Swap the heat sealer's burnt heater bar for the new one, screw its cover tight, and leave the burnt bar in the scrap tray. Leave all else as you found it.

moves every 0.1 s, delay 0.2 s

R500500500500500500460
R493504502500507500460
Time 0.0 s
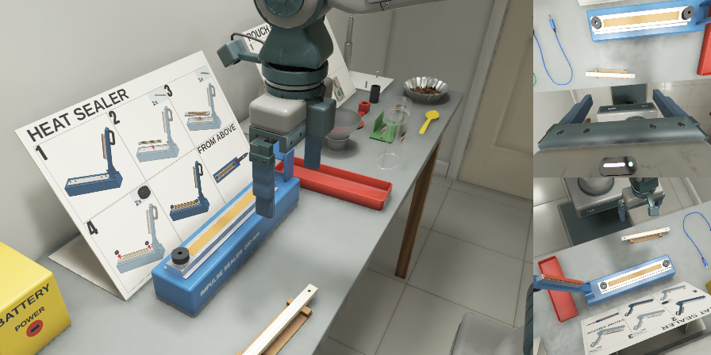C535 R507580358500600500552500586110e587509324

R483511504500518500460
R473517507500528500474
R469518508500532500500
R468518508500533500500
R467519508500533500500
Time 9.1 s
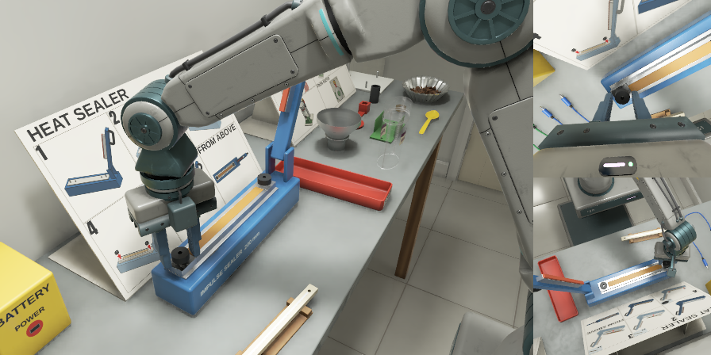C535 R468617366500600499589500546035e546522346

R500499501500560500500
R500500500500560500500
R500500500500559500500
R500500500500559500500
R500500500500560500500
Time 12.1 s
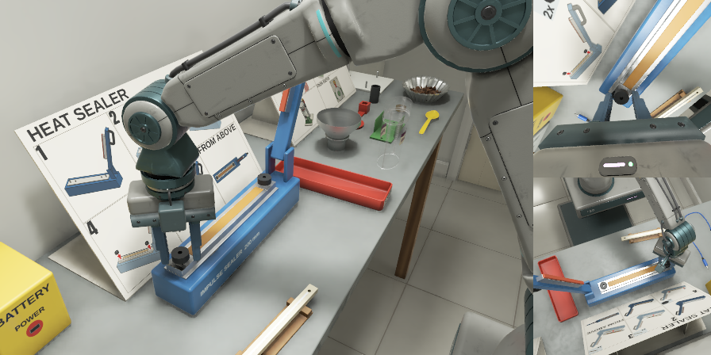C535 R468617366500600499600500506035e545522343

R500499500500560500500
R500499499500560500500
R500500500500559500500
R500500500500555500500e498500493
R500500500500536500500
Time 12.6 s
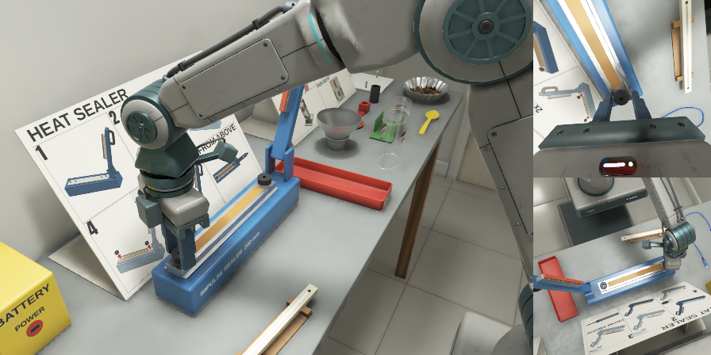C535 R468617366499600500555500416035e543522337

R500500500500515500500
R501500500500503500500
hold
hold
R500500500500477500481
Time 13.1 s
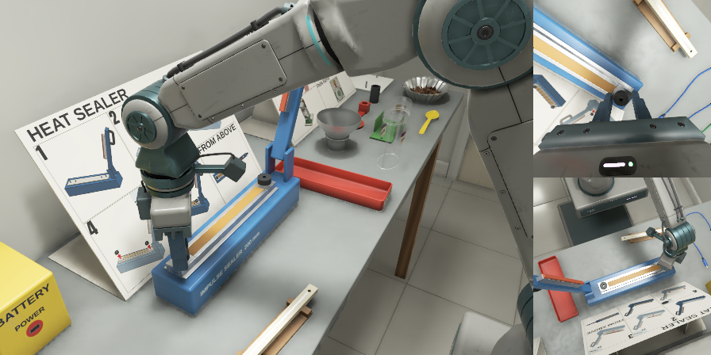C535 R468617366499600500515500401035e542522335

R500500500500453500500
R500500498500441500500
R500500499500440500500
R500500499500439500500
R500500499500439500500
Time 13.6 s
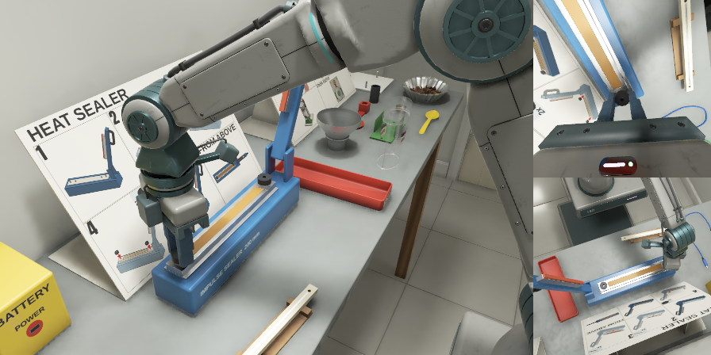C535 R468617367499600500568500427024e543522338

R500500498500440500500
R501500498500440500500
R501500498500440500500
R501500498500440499500
R501500498500440499500
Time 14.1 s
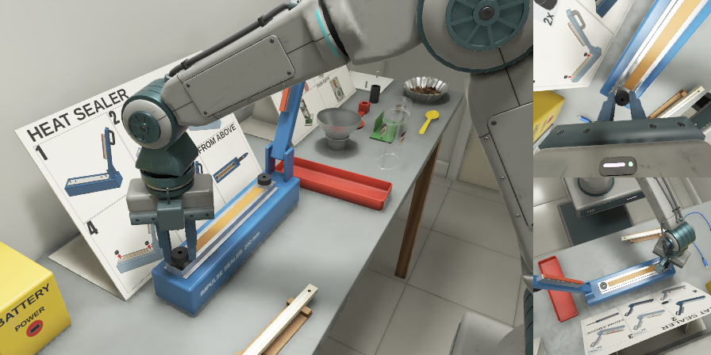C535 R467617367500600500597501523024e545522343

R501500498500443499500e504501513
R502500498500463500500e504501510
R502500498500488500515
R502500498500520499510
R502500498500544499500
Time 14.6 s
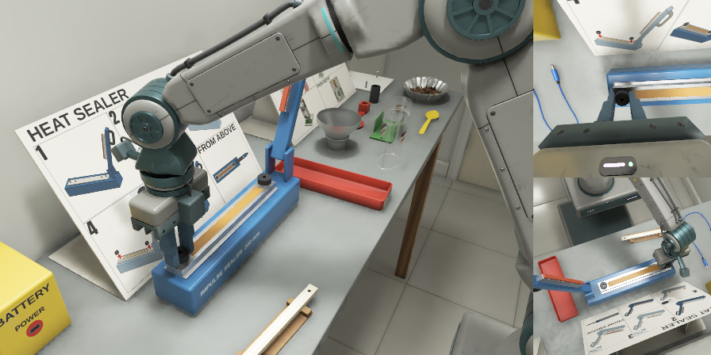C535 R467617366500600500548501588024e546522349

R499500500500557500500
R499500501500560500500
R500500501500560500500
R501500500500560500500
R501500500500560500500
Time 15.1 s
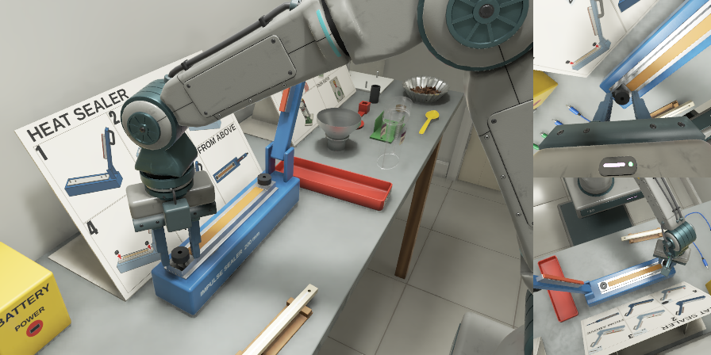C535 R468617366500600499597500526034e545522345

R500500500500560500500
R500500499500560500500
R500500499500559500500
R500500500500559500500
R499500500500556500500
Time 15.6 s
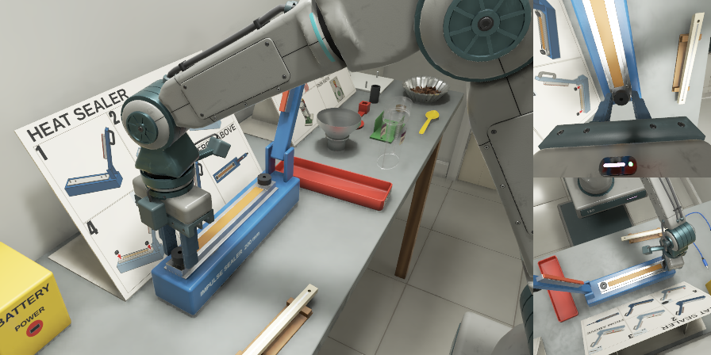C535 R468617366500600499571500430034e543522339

R500500500500537500500
R500500500501511500482
R500500500500479500500
R500499500500455500500
R500499499500442500500e505499513
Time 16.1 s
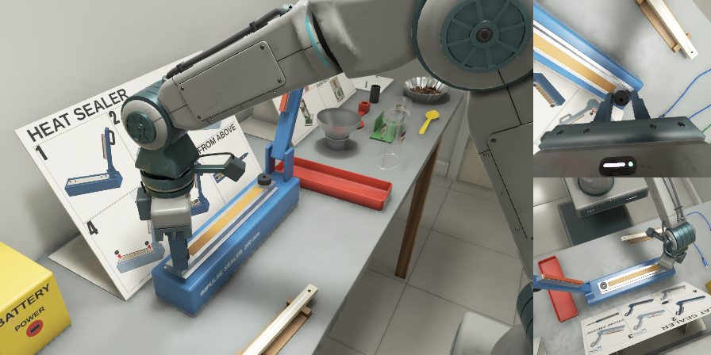C535 R468617367499600500519500402025e542522335

R500499499500440500500e505499514
R500499499500439500500
R500499499500439500500
R500499498500440500500
R500499498500440500500
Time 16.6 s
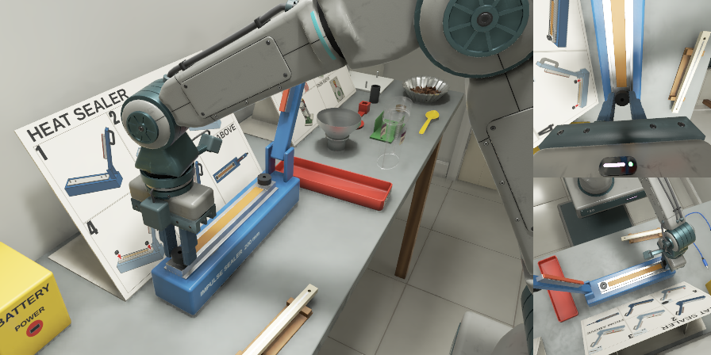C535 R468617367500600499592500462024e544522340

R500499498500439500500
R501499498500439500500
R501499498500440500500
R501499498500444500500
R501499498500463500500
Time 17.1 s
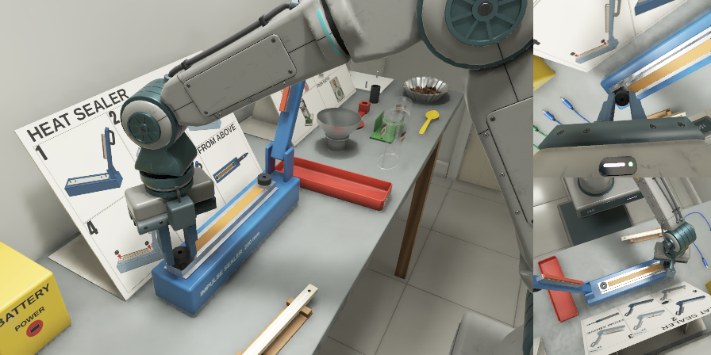C535 R467617367500600500586500552024e545522345

R501499498500487500514
R501499498500519500510
R501499497499544500500
R501500497499558500500
R501500497500561500500
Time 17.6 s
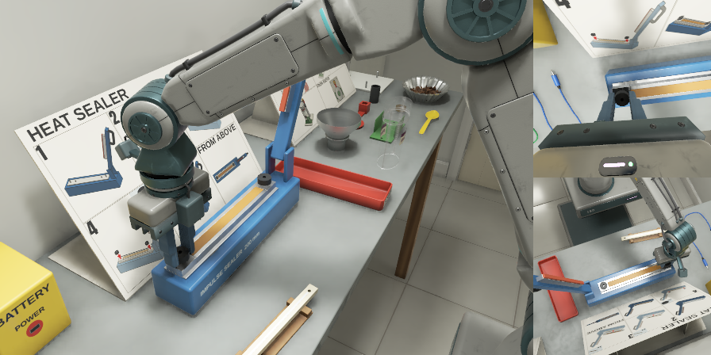C535 R467617366500600500556500583024e546522347

R501500498500561500500
R500499500500560500500e498500493
R500500501500559500500
R500500500500560500500
R500500500500560501500
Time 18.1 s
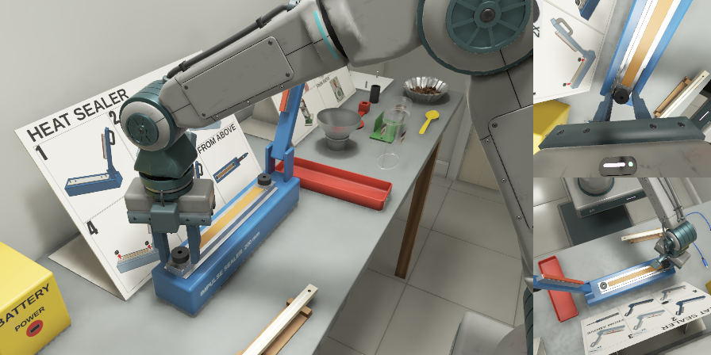C535 R468617366500600500599500485034e544522342

R500500501500560501500
R500500501500559500500
R500500500500556500500
R500500500500536500500
R501500500500515500500
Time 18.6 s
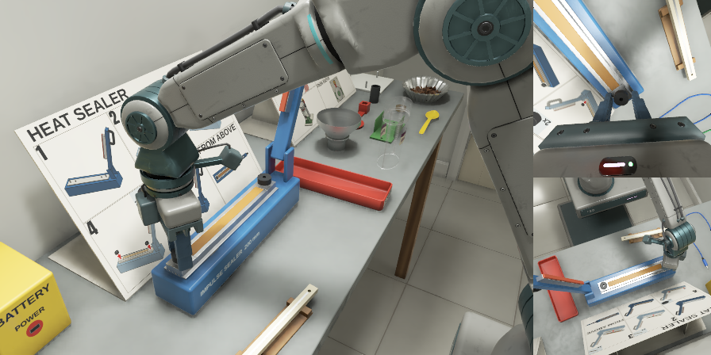C535 R468617366500600500537500407034e543522337

hold
R500500500
hold
R500500500500487500482
R500500500500465500500
R500499500500448500500
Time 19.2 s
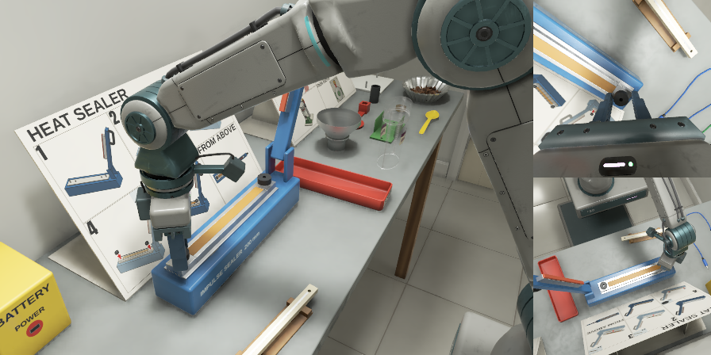C535 R468617366500600500515500401034e542522335

R500499499500441500500
R500499499500440500500
R500499499500440500500
R500499499500440500500
R500500499500440500500
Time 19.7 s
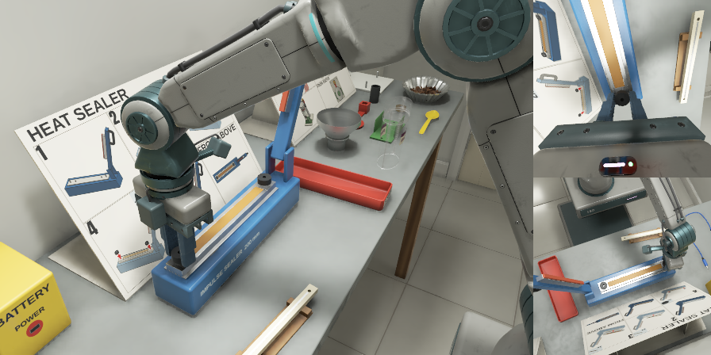C535 R468617367499600500583500444026e543522339

R500500499500440500500
R501500499500440500500
R501500499500440500500e505501514
R501500499500440500500
R501499499500453499500
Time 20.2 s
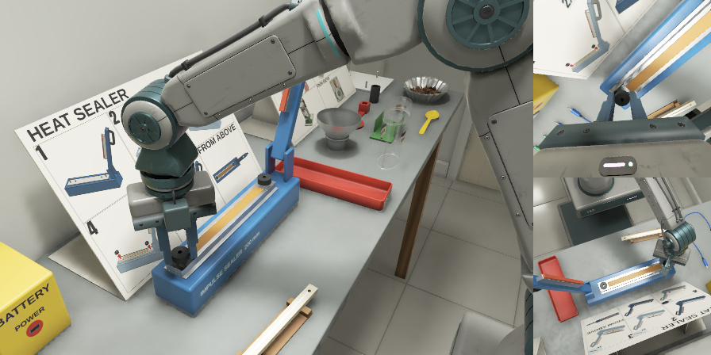C535 R467617366500600500590500543026e545522344

R501499498500475499500
R500499498500505500515
R500499498500534500509
R500499499500553500500
R501500501500559499500
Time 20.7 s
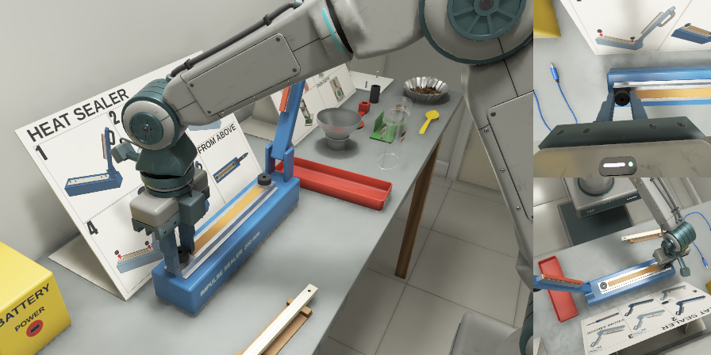C535 R467617366500600500551500586040e546522348

R501500501500560500500
R501500500500560500500
R501500500500560500500
R500500500500560500500
R500500500500560500500
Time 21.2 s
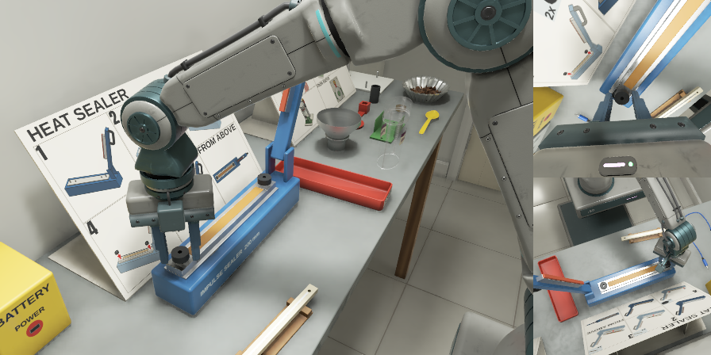C535 R468617366500600500600500506035e545522342

R500500500500559500500
R500500500500559500500
R500500500500560500500
R500500500500547500500e498500495
R500500501500525500500
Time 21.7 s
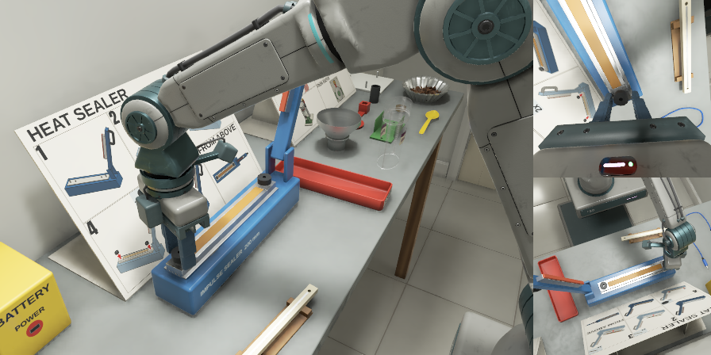C535 R468617366500600500555500417035e542522337

R500500501500495500481
R500500500500466500500
R501500498500447500500
R501499498500440500500
R501499498500439500500
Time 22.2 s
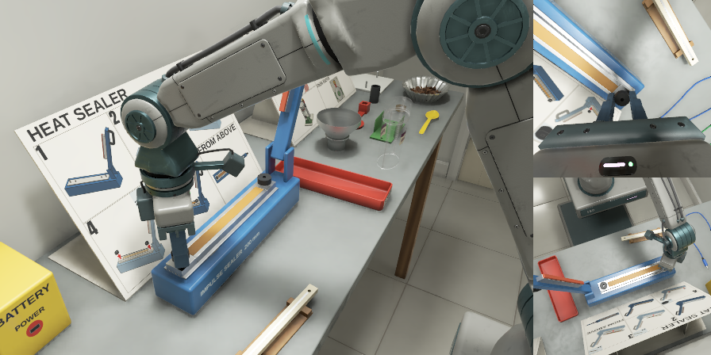C535 R468617367500600500534500406026e542522337

R501499498500439500500
R501499498500439500500
R501499498500439500500
R501499499500439500500
R501499499500439500500
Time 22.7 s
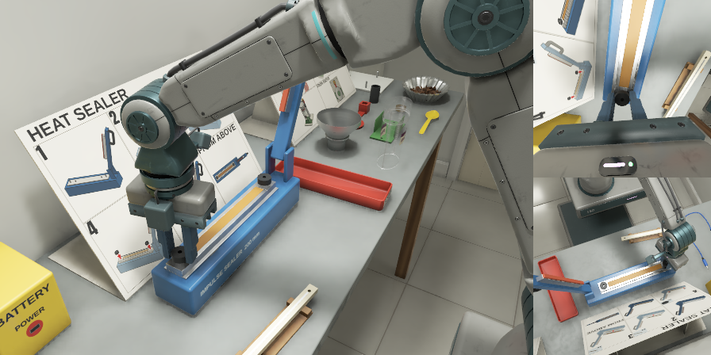C535 R468617367500600500598500481026e544522341

R501499499500439500500
R501499499499439500500
R501499499499452500500
R501499499500474500500
R501499499500504500515e501500503
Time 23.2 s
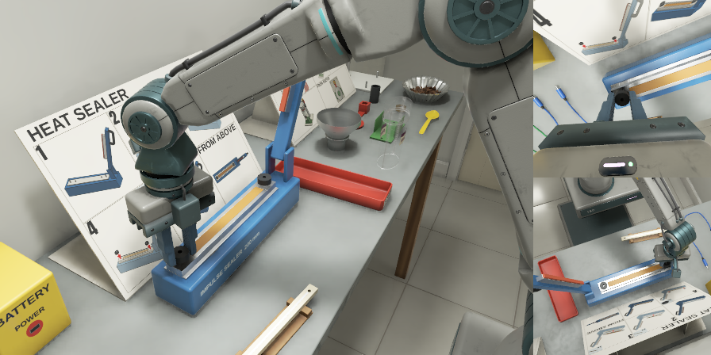C535 R467617366500600500565500576026e546522346

R501500498500533500509
R501499498499552500500
R500499499500559500500
R500499500500560500500
R500500500500560500500
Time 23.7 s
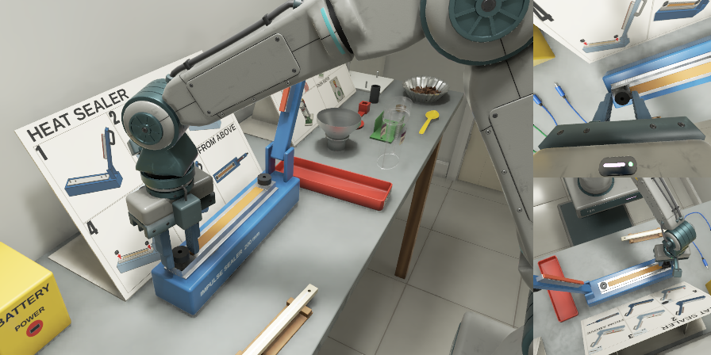C535 R468617366500600500578500563035e546522346

R500500500500559500500
R500500500500559500500
R500500500500560500500
R501500500500560500500
R501500500500560500500
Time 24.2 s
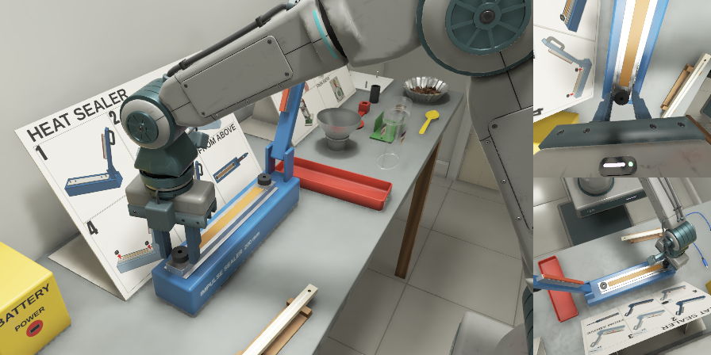C535 R468617366500600500594500465035e544522340

R500500500500560500500
R500500500500547500500
R500500500500525500500
hold
hold
